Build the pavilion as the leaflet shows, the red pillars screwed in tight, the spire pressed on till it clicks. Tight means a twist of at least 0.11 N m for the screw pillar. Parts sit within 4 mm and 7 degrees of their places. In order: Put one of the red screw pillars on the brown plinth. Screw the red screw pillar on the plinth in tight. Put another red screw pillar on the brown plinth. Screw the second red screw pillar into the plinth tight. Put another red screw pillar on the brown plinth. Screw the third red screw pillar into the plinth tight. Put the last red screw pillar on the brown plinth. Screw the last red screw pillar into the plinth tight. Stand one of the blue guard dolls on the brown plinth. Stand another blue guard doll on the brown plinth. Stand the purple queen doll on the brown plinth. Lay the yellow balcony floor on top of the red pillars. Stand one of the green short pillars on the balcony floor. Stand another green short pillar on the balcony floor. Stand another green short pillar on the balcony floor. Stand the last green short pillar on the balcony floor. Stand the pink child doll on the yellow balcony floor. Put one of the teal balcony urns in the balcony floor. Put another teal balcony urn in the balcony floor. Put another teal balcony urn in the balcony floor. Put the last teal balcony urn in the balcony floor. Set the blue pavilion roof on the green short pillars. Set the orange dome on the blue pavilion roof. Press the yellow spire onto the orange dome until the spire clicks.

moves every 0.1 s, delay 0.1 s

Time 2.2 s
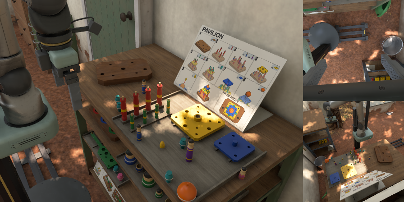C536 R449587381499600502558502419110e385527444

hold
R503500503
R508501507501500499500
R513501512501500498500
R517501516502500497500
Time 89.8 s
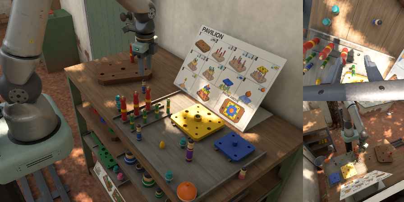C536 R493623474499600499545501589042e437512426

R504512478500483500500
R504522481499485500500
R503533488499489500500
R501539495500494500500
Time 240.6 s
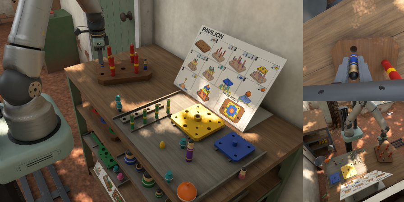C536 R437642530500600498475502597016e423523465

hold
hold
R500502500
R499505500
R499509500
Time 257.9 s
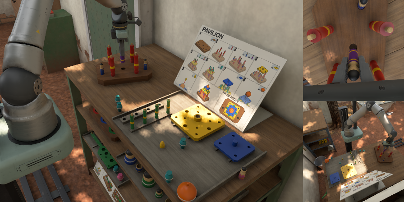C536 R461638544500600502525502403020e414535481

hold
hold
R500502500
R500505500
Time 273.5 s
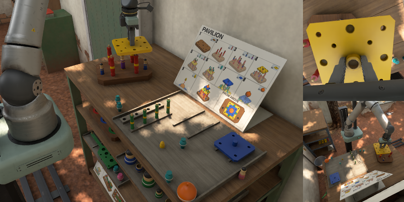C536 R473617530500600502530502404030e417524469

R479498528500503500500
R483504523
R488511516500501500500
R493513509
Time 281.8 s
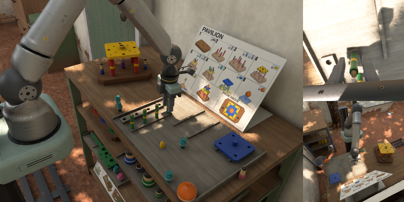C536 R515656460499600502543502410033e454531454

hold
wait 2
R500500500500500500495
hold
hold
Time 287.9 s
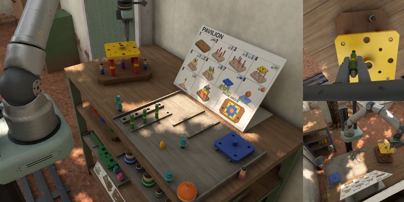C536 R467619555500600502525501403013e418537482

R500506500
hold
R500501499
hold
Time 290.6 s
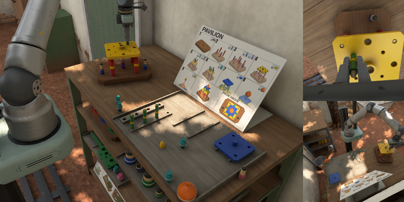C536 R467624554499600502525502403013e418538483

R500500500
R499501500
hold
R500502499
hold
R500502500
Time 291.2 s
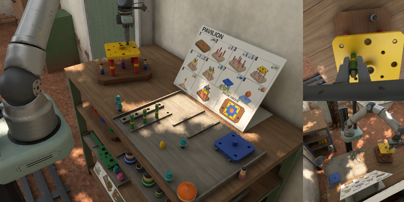C536 R467624554500600502525502403013e418538483

R500502500
Re497502503
hold
R500501500
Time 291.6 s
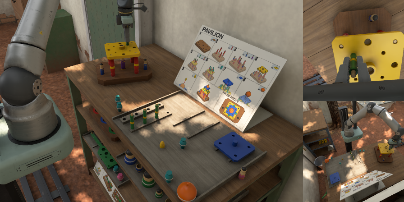C536 R467625554499600502525502403013e418538484

hold
hold
R500501500500500500517
hold
hold
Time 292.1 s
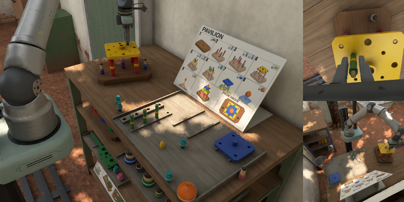C536 R467625554500600502525502403031e417539484

hold
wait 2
R500494500
R500486500
R501478500
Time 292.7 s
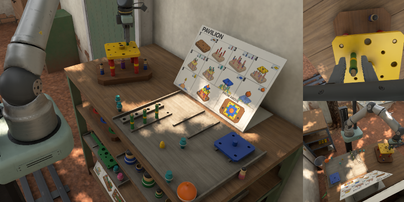C536 R467623554500600502525502403030e417538484

R501473499
R502469494
R504467486
R509479473500499500500
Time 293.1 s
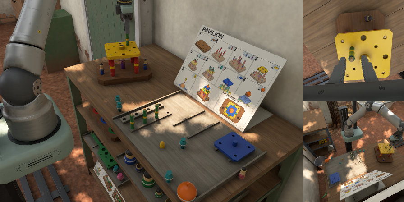C536 R467611552500600502525502403030e417535480

R513493462500497500500
R515501458
R514503458499498500504
R514503458499497500500
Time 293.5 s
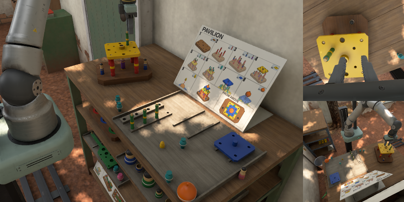C536 R473608536500600502528502404030e418526470

R515503457
R515505459500498500497
R515508462500498500500e502491485
R514512462500498500500
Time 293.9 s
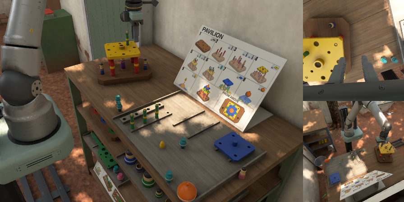C536 R480610518500600502532502405031e419519461

R513514461
R513515459499499500500
R513515458499498500500
R512516458
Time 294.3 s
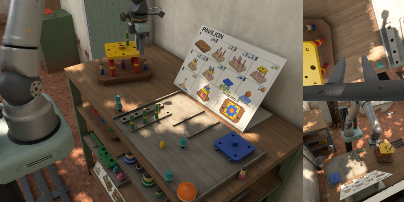C536 R487616501500600502534502406031e421516455

R511516458500499500500
R511516458500498500500
R512516459
R513516460500499500500
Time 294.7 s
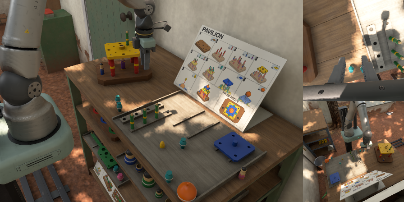C536 R492623482499600502536502407031e425514449

R513515461500498500500
R514516461
R515517461499499500500e515505499
R515519461499499500500
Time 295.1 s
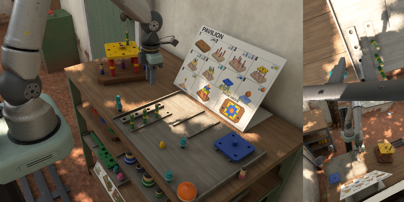C536 R499630465499600502538502408031e430515446

R512522464500499500500
R508531475500499500500
R503540488
R501538496
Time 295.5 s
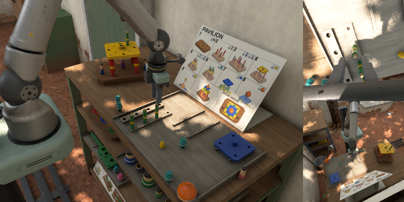C536 R503642452499600502540502408031e439518446

R500530498
R500522499
R500516501
R500508500
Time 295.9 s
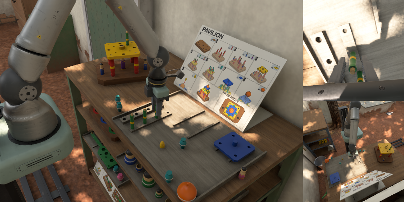C536 R503655451499600501539502408031e448524450

hold
hold
hold
R500500501500500500495
hold
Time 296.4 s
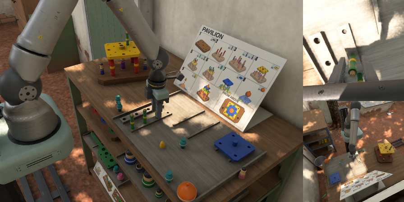C536 R504656451499600502540502408031e449525450

R500500500500500500495
hold
R500500500500500500495
hold
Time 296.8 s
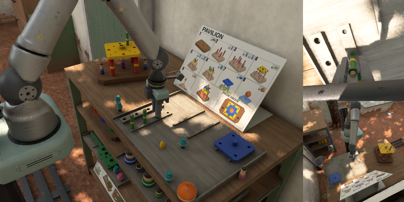C536 R504656452499600502540502408021e449525450

R500500500500500500495
hold
R500500500500500500496
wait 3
R500494500
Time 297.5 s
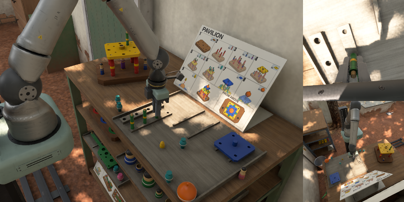C536 R504656452499600502540502408013e449525450

R501487500
R501478501
R500472501
R500465500e478485493
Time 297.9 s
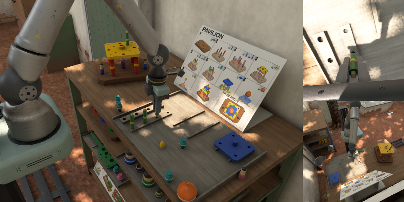C536 R504651452499600502540502408013e446523449

R500460501
R496461509500501500500
R490465518500502500500
R485473528500502500500
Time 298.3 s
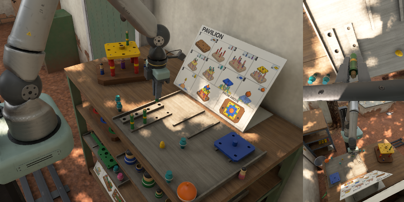C536 R503634453500600502539502408013e436516444

R482480534500503500500
R481483538500503501500
R481483539500503501500
R481484538500503500500
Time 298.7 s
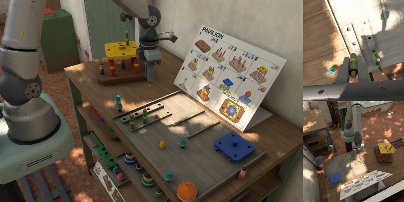C536 R495624467500600502535502406013e426512443

R481485536500503500500
R481485535500504500500
R483485536500504500500
R483486537500503500500e490502510
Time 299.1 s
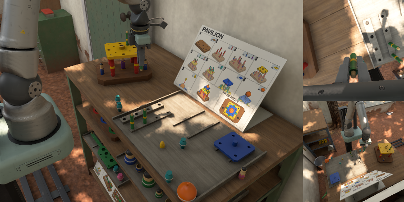C536 R486617483500600501530501405013e420511443

R482488538500503500500
R480490539
R478492539501502500500
R478496539
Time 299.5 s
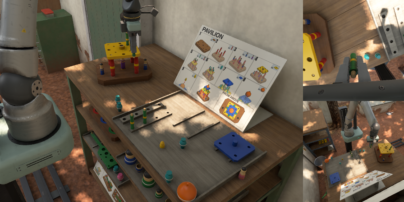C536 R478611500500600501526501403013e416512448

R479500539
R481500540
R480499541
R480499540
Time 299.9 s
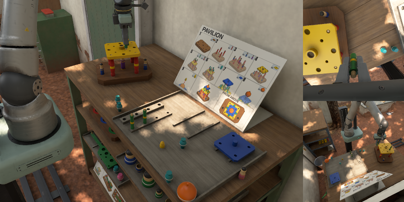C536 R468610517500600502525502403013e414515455

R480499538
R480499537e492513522
R480500537
R480502538
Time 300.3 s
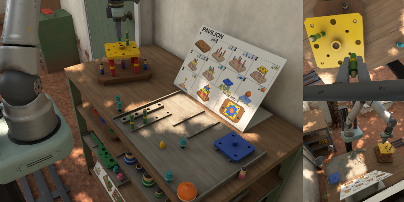C536 R459610534500600502525502403013e411520464

R481504536
R486512526
R492519515
R497520507
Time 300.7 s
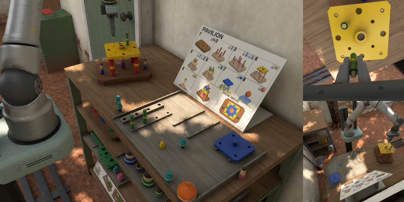C536 R451612548500600501525501403013e409527473

R499515502
R500508500
hold
hold
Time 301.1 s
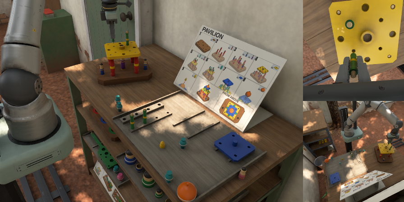C536 R450619550500600502525502403013e409529476

hold
R501501500
R501502500
R500504500
R500505500
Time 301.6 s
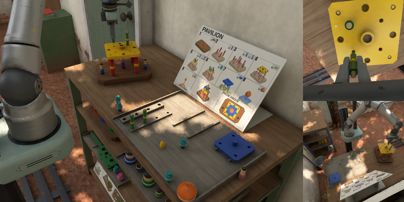C536 R450619550500600502525502403013e409529476

R500505500
R500505500
R499504500
R500502500
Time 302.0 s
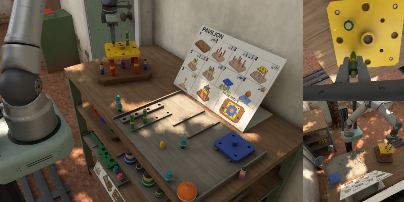C536 R450622550500600502525502403013e409530477

R500501499
hold
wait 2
R500500501
hold
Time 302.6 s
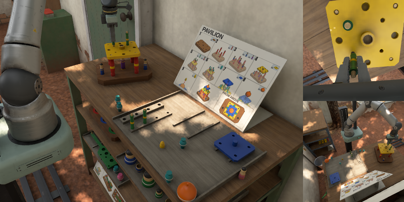C536 R450622550500600502525502403013e409530477

R500501501
R500501501
R500500502
hold
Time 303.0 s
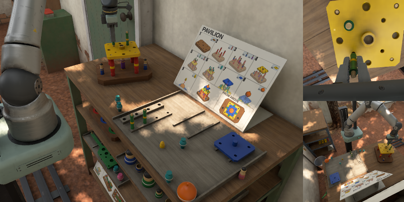C536 R450623550500600502525502403013e409530477

hold
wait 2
R500500499
hold
R500501499
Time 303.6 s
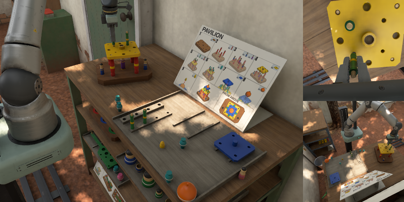C536 R450622550500600502525502403013e409530477

R501501499
hold
hold
R500500499
hold
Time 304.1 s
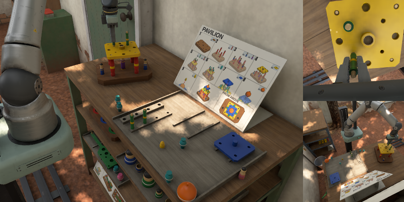C536 R450623550500600502525502403013e409530477

hold
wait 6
R499500501
hold
R500501501
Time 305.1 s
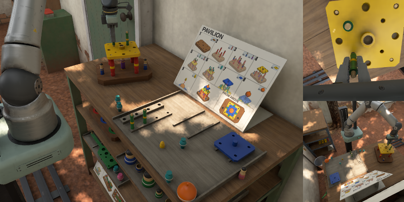C536 R450623550500600502525502403013e409530477

hold
R500501501
R500502500
hold
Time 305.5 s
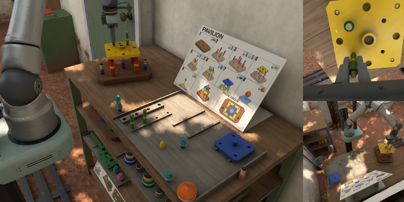C536 R450623550500600502525502403013e409530477

hold
hold
R500501500
hold
R500502500
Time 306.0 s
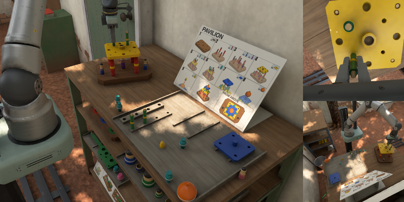C536 R450624550500600502525502403013e409531477

R500502501
R500503501
R500503501
hold
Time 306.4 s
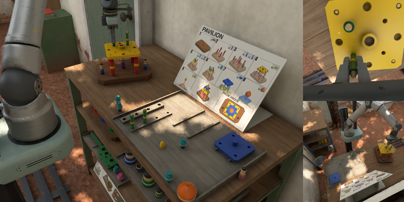C536 R450625550500600502525502403013e409531478

R499501500
hold
hold
R500501500500500501517
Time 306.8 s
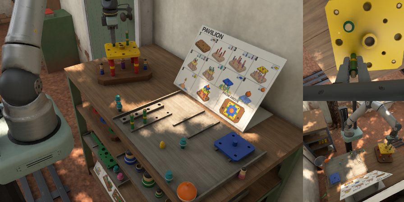C536 R450625550500600502525502403013e409531478

hold
R500501500
hold
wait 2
R500494500
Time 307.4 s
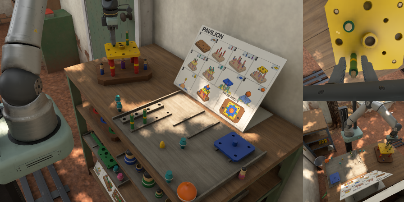C536 R450625550499600502525502403030e409531478

R500486500
R500479500
R500474499
R501469495
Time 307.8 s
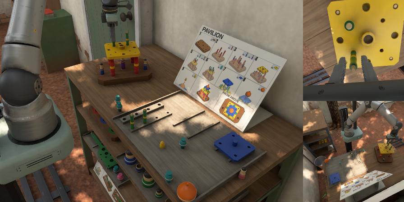C536 R450620550499600502525502403030e409530476

R503467489500499500500
R508478476
R512493464499498500500
R514501460499498500500e499484478
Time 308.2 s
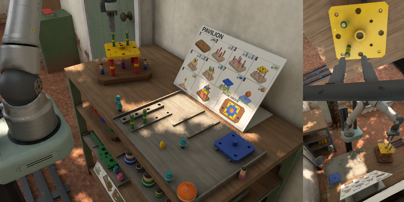C536 R452608545499600502526502403030e409524469

R515503461500498500504
R514504461500498500500
R515505459500498500497
R514505458500498500500
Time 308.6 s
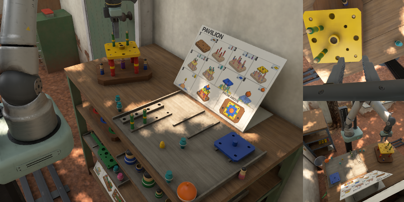C536 R459609527499600502529502404034e410517459

R515505459499498500500
R515508460499498500500
R514511461
R514513461500498500500
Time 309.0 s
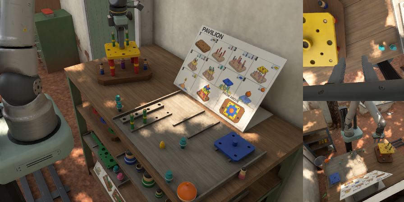C536 R466612510499600502532502405031e412512449

R514513461
R514515462500499500500
R514516462499499500500
R514515461499499500500
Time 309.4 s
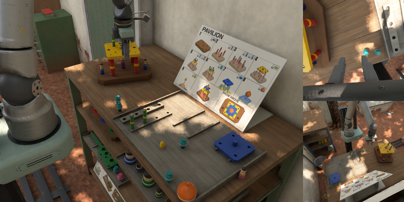C536 R472618492499600502534502406031e415510442

R514514461500499500500
R514514460500498500500
R515515460
R515516460500499499500e509502499
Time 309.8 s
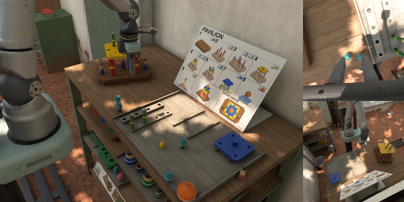C536 R479624475499600502536502407031e418509439

R516516460500499499500
R516515461500498500500
R517515461
R515517463499499500500
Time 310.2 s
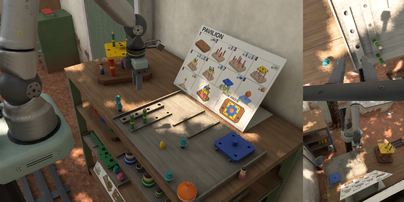C536 R486631458499600502538502408031e424510438

R513520467
R508528478500499500500
R503535490
R500534497
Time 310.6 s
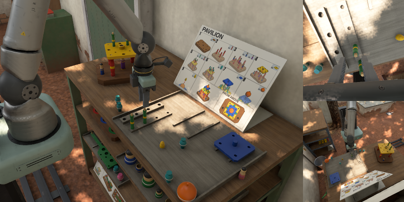C536 R492641444499600502539502408031e433514440

R500529500
R500521501
R501514501
R500507500
